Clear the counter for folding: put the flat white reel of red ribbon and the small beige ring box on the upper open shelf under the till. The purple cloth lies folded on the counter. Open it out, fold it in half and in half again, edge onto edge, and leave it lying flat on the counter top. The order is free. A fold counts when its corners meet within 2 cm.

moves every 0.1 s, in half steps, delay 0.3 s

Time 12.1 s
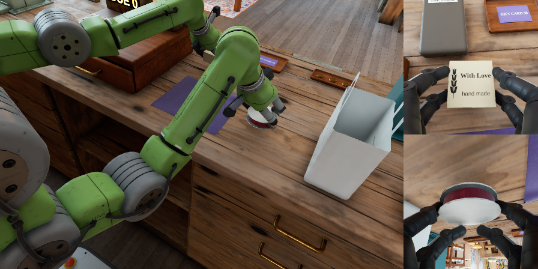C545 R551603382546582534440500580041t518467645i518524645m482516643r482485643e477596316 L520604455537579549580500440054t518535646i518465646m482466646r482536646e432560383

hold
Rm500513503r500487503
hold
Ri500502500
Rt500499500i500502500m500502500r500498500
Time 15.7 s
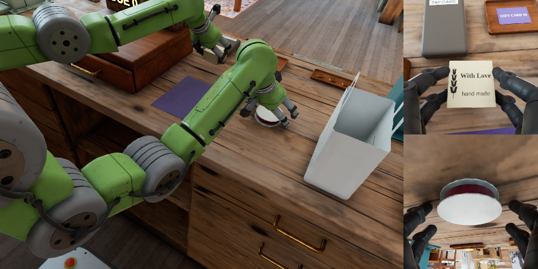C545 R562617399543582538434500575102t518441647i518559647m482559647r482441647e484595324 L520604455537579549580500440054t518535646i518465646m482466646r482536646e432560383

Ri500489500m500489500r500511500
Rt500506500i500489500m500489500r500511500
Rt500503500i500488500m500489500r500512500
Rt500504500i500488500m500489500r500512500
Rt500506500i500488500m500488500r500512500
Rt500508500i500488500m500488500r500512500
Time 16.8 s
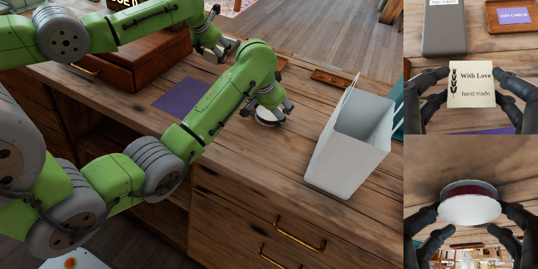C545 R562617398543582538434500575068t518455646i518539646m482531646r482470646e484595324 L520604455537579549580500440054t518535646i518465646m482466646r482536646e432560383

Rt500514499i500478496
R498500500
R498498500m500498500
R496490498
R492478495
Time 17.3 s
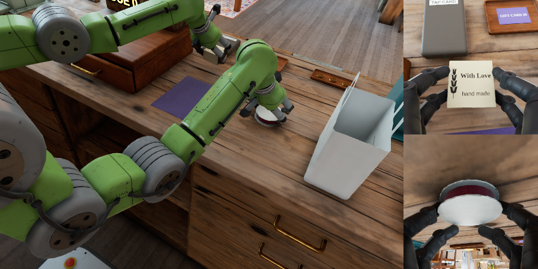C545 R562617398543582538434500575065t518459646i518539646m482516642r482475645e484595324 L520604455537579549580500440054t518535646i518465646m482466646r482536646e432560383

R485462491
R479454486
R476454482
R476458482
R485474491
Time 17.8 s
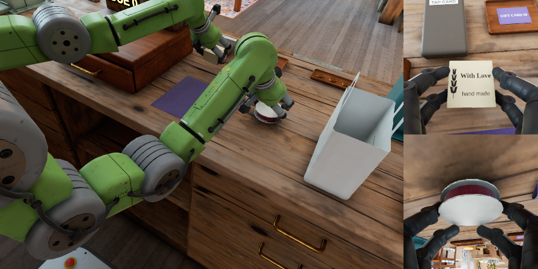C545 R560610397543582538434500575065t518459646i518540647m482516643r482475645e484594324 L520604455537579549580500440054t518535646i518465646m482466646r482536646e432560383

R494490497
hold
hold
R477496488498500500500 L484490477
R456496474498498502500 L468484453
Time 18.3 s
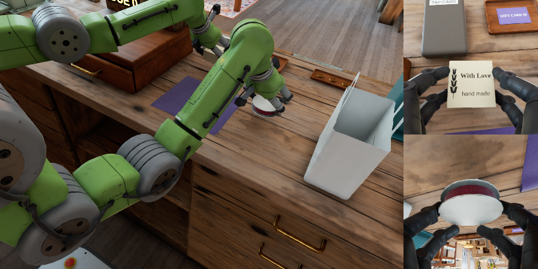C545 R557605394543582538434500575065t518459646i518540647m482516643r482475645e483593323 L520604455537579549580500440054t518535646i518465646m482466646r482536646e432560383

R439496464500496502500 L453480438500502500500
R429496460500496500500 L444476429500504500500
R422500455498496502500 L436478424500506500500
R418500453496494502500 L433482422500510500500
R416500452498494502500 L430484424500512502500
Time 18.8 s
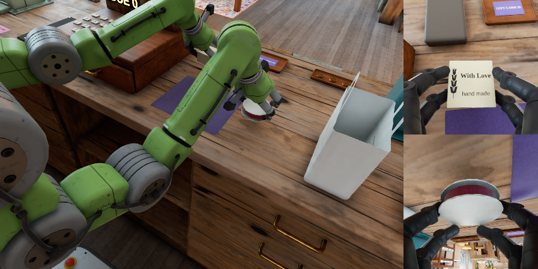C545 R545605388542582538433500574065t518459646i518540647m482516643r482475645e475597317 L512600443538578549579500438054t518535646i518465646m482466646r482536646e424574375

R416500450498494504500e448508449 L428482423498512502500e472522479
R416500450496494504500 L426482423498514502500
R416500450498494504500 L424484423500514500500
R414502450498494502500 L424486425500514500500
R414500450496494502500 L426484427498512502500
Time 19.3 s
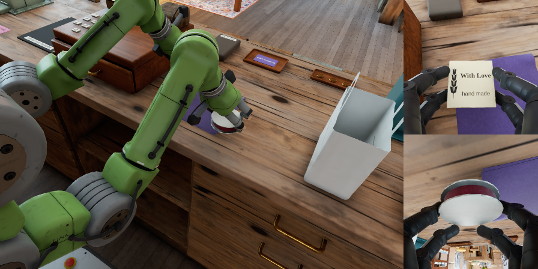C545 R523605374539584539429500570065t518459646i518540647m482516643r482475645e461601303 L494595422544578545571500430054t518535646i518465646m482466646r482536646e408587363

R416500450496494504500 L424492429496508504500
R418502453 L424502433493504505500
R418506455498496502500 L421514437491498509500
R419510457498494504500 L421522441489492511500
R425520465496494504500 L418530447489488513500e443506469
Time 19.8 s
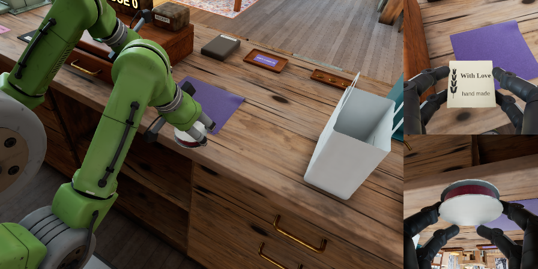C545 R501605361536585539425501567065t518459646i518540647m482516643r482475645e448603287 L473593402547579540565500424054t518535646i518465646m482466646r482536646e391594352

R434534478496494504500 L418536449487484513500e438504470
R441552491496494504500 L416538448487484515500
R446566501496494504500 L418540451487484515500
R451576510496492504500 L423546457487484513500
R454580516495492506500 L431556464489486509500
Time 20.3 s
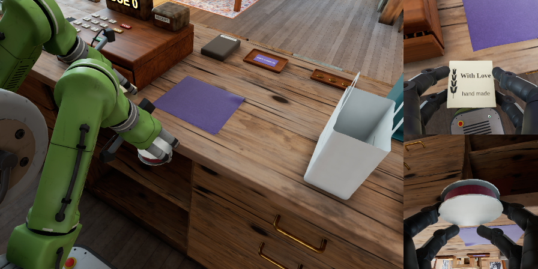C545 R482613354532586539422501563065t518459646i518540647m482516643r482475645e444605271 L451602387535587536573499431054t518535646i518465646m482466646r482536646e373595343

R456580516493494505500 L444568477493490507500
R456582516494494503500 L455580490498492504500
R456582516496494504500 L466590501500494500500
R458582516498494504500 L473598510502496498500
R464580521498494504500 L477600512504496498500
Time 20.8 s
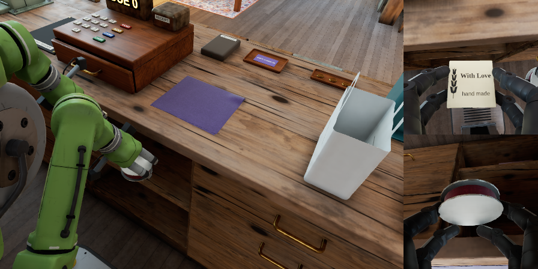C545 R469635357527589536419501558065t518459646i518540647m482516643r482475645e448611265 L434618379525591533580500440054t518535646i518465646m482466646r482536646e355598336

R472580526498492504500 L477600512506496499500
R483580531500492502500e501506506 L477600514506496497500e458532478
R495578536504494500500 L478600516507496495500
R506578541506494499500 L486598523507496495500
R516578548506492499500 L493594530506498497500
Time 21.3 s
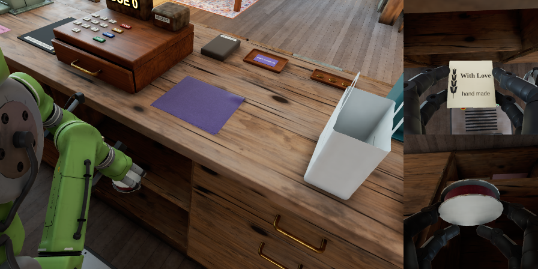C545 R460658364523591535415501553065t518459646i518540647m482516643r482475645e451615267 L427646383525589537582500443054t518535646i518465646m482466646r482536646e342607331

R520578550506492499500 L502592540506498497500
R520576548508494497500 L510588547507496495500
R520576548508494497500 L513586553507496495500
R522576550508494497500 L517584558507496495500
R524572552508494497500 L519582560506496497500
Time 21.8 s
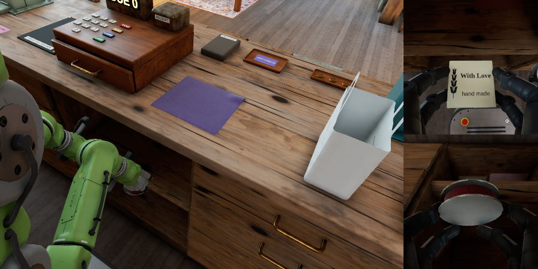C545 R464679377523588541412501548065t518459646i518540647m482516643r482475645e449620274 L426672392527586543584500446054t518535646i518465646m482466646r482536646e343613327

R525566556506494497500 L519580560508496497500
R529558561506496497500 L522576564508496495500
R532552565506498497500 L526570569507498495500
R536546571506498499500 L530560573506498497500
R538540574506500499500 L531554577506498497500
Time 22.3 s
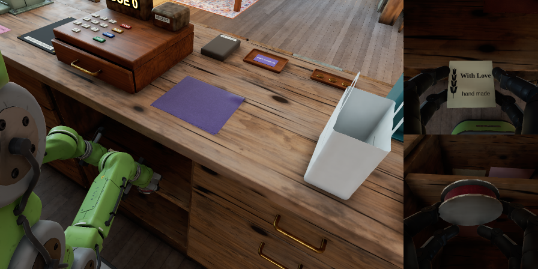C545 R470699392523585547410501544065t518459646i518540647m482516643r482475645e449623289 L432694409528583549586500449054t518535646i518465646m482466646r482536646e356619333

R534538567504500498500 L534548575504500496500
R533536559504500498500 L532544569504500496500
R528534549e518468590 L527540559
R523530536502500498500 L522536546502500498500
R518524526 L517530532
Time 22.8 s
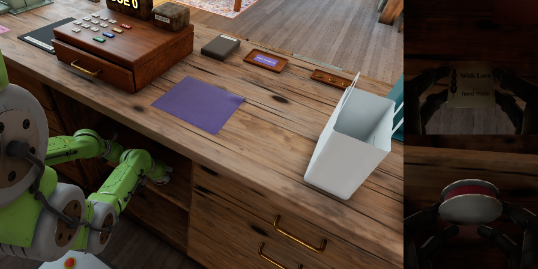C545 R479712411524583551410500543065t518459646i518540647m482516643r482475645e453621313 L440710429530580553587500450054t518535646i518465646m482466646r482536646e374622349

R511518515 L510522519
R505508507 L505510508
hold
hold
hold
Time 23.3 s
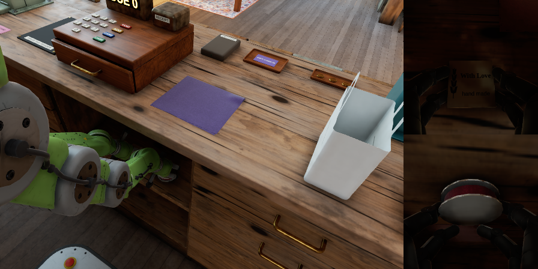C545 R482718418524582551410500543065t518459646i518540647m482516643r482475645e457613330 L444718437531579553587500450054t518535646i518465646m482466646r482536646e384619361

hold
hold
L502498500
R502498498 L502496498
hold
hold
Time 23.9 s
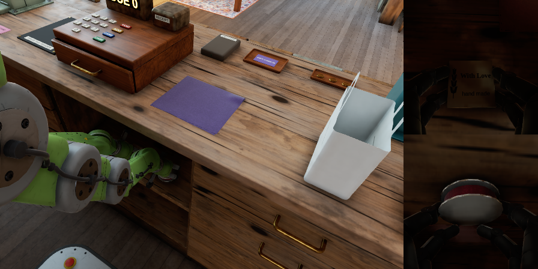C545 R483718417525582551410500543065t518459646i518540647m482516643r482475645e457613330 L444718437531579553587500450054t518535646i518465646m482466646r482536646e384618361

hold
R500502500 L500504500
R500508500e507476537 L500510500
R500508498e508470543 L500512498
R498504496e507472539 L500508498
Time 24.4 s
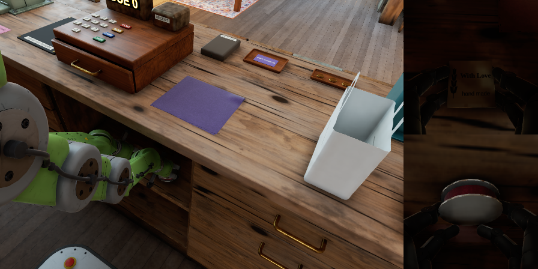C545 R483718417525582551410500543065t518459646i518540647m482516643r482475645e457612332 L444718437531579553587500450054t518535646i518465646m482466646r482536646e385618361

Re504482524 L498504498
hold
hold
hold
Rt500508500i500482498r500508498 Lt500493499i500513498m500510499r500488499
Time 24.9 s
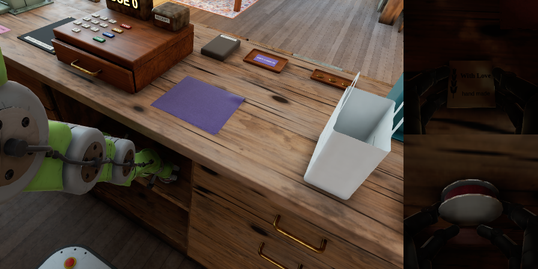C545 R483720417525582551410500543065t518459646i518540647m482516643r482475645e459607339 L444720437531579553587500450054t518535646i518465646m482466646r482536646e387617363

Rt500503500i500494500r500503499 Lt500498500i500504500m500503500r500496500
Rt500499500i500501500m500501500r500499500 Lt500501500i500499500m500499500r500501500
Rt500499500m500502500r500498500 Lt500501500i500499500m500499500r500501500
Rt500498500i500501500m500503500r500497500 Lt500502500i500499500m500498500r500502500
Rt500498500i500502500m500503500r500497500 Lt500502500i500498500m500498500r500502500
Rt500494500i500505500m500508502r500492501 Lt500505500i500495500m500493500r500506500
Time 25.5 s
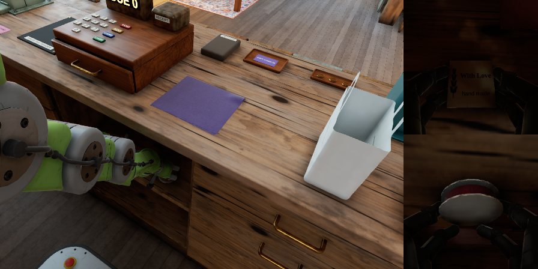C545 R483720417524582551410500543068t518458646i518542647m482516643r482475645e459607339 L444720437531579553587500450057t518537647i518463647m482464646r482537646e387617363

Rt500490500i500511500m500522503r500481501 Lt500510500i500489500m500486500r500513500
Rt500486500i500514500m500532504r500476501 Lt500510500i500490500m500484500r500515500
Rt500485500i500515499m500531502r500477500 Lm500485500r500513500
Rt500492500i500508499r500485500 Lm500490500r500509500
Rt500499500i500502500
